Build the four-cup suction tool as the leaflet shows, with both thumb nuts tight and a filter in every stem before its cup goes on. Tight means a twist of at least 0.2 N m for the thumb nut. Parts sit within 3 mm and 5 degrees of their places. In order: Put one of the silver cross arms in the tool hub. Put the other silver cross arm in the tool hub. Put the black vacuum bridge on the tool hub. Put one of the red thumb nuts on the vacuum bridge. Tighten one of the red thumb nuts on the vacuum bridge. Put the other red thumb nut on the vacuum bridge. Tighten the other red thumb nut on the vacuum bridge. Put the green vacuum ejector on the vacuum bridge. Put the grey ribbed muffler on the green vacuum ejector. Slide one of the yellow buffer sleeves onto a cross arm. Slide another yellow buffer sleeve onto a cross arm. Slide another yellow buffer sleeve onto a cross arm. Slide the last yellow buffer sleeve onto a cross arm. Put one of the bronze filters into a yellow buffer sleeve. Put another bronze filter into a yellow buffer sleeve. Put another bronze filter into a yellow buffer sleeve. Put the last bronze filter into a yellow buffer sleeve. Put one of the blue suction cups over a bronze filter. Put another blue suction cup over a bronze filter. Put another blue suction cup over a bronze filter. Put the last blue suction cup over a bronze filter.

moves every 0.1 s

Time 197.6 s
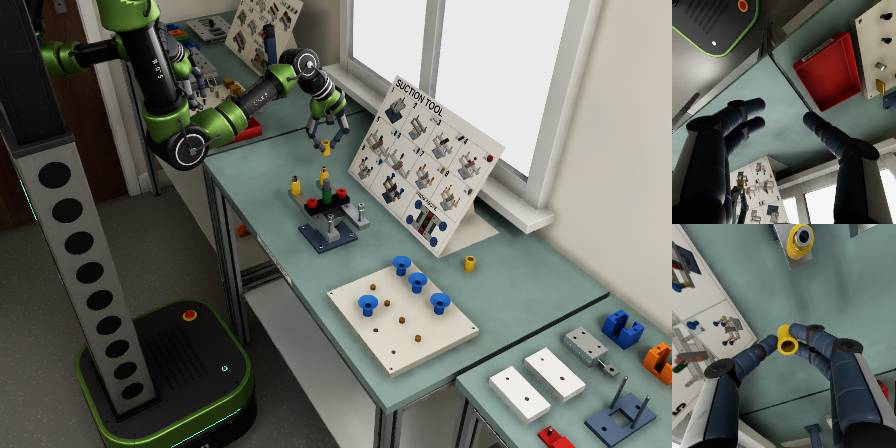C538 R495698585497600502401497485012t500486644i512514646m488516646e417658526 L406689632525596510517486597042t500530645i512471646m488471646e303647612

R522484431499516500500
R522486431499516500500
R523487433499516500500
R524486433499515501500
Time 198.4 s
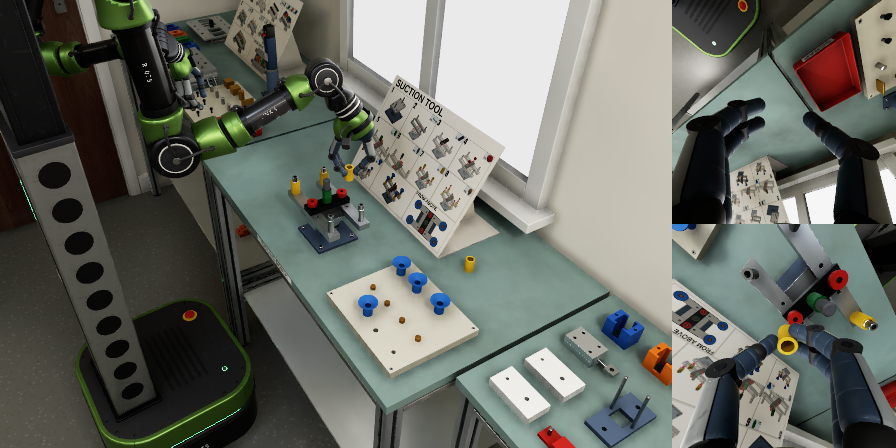C538 R510689543495600503402495518012t500486645i512513646m488516646e416658521 L406689632525596510517486597042t500530645i512471646m488471646e303647612

R522492438499511500500
R517504453499509500500
R512515470499507500500
R506516485
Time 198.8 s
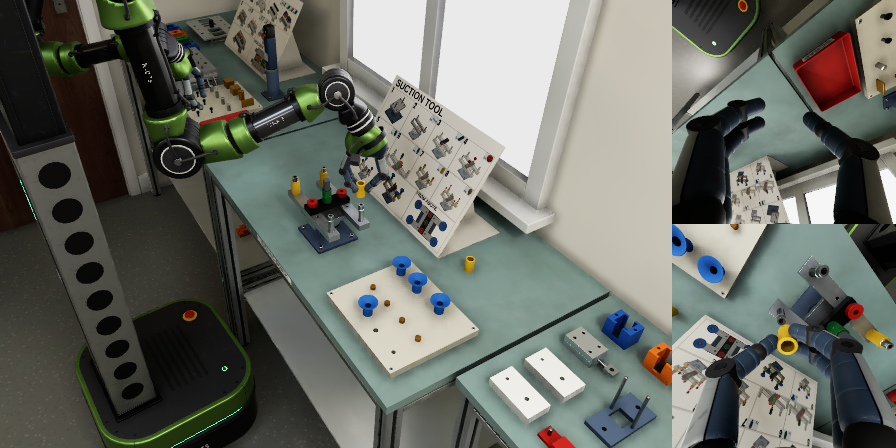C538 R515690528495600503404494528012t500486645i512513646m488516646e419658520 L406689632525596510517486597042t500530645i512471646m488471646e303647612

R502511494
hold
hold
hold
hold
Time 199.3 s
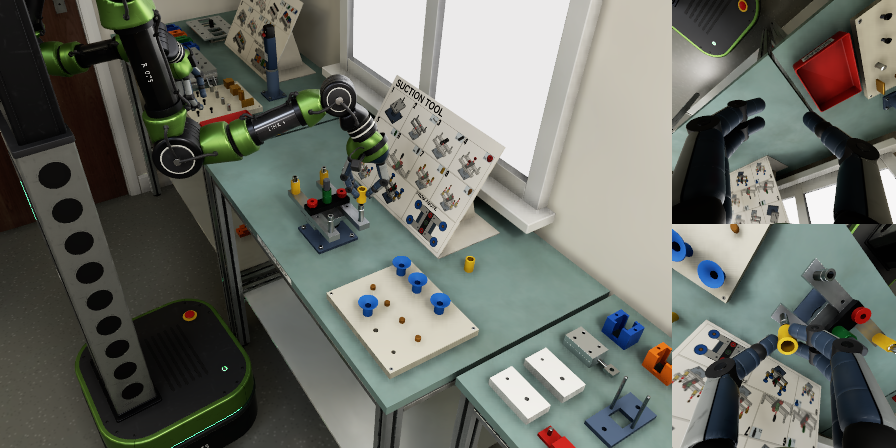C538 R515692527495600502404495529012t500486645i512513646m488516646e419658520 L406689632524596510517486597042t500530645i512471646m488471646e303647612

hold
R499499500
hold
R498499501
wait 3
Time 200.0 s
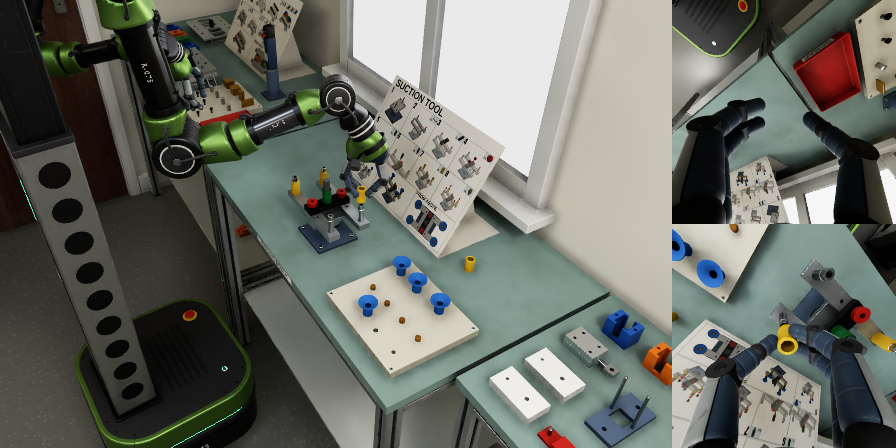C538 R515692528495600502404495528011t500486645i512513646m488516646e419658520 L406689632524596510517486597042t500530645i512471646m488471646e303647612

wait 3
Rt500510496m500489496
hold
hold
R499500498500500499500
R498501497499500497500
R498503496499500496500
R498504497
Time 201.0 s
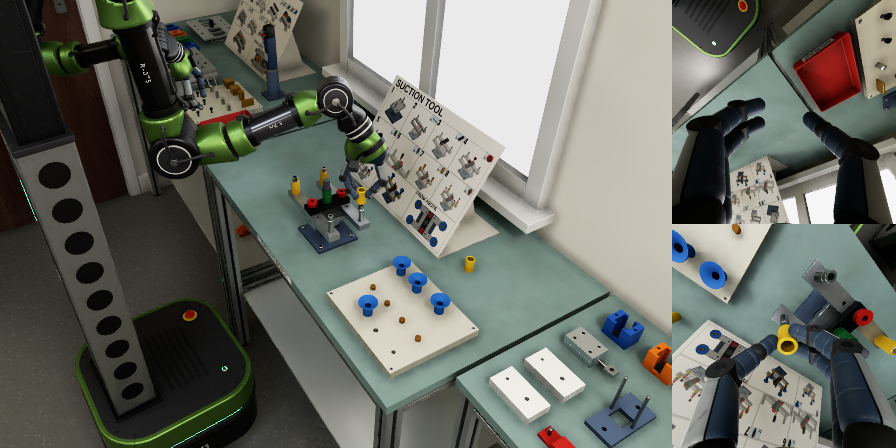C538 R515693527498600501404497528011t500486645i512513646m488516646e417658520 L406689632524596510517486597042t500530645i512471646m488471646e303647612

R498506498
R498507498
R498508499
R499508499
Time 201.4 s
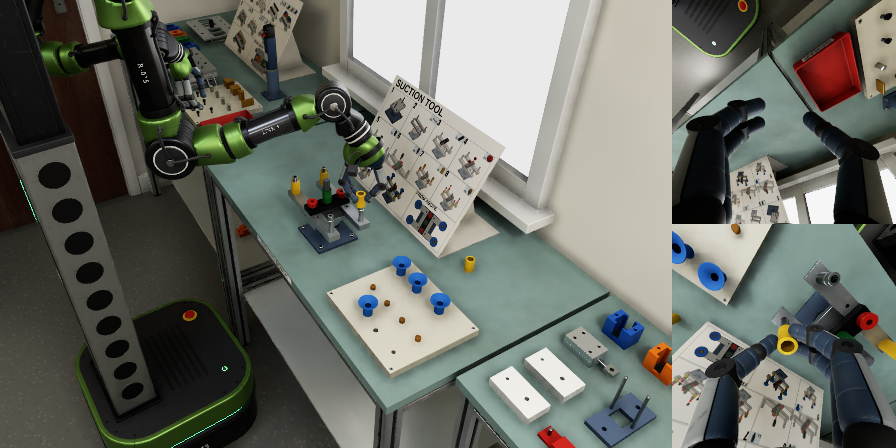C538 R515695526498600501404498529011t500486645i512513646m488516646e415658520 L406689632524596510517486597042t500530645i512471646m488471646e303647612

R499507500
R499507500
R499507500
R499507500
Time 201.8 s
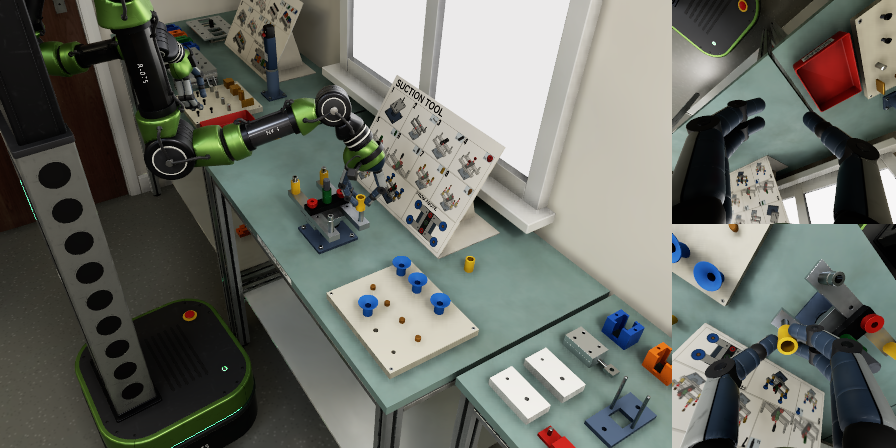C538 R515697527498600501404498528011t500486645i512513646m488516646e415659520 L406689632524596510517486597042t500530645i512471646m488471646e303647612

R499507500
R499507499
R499508499
R500508499
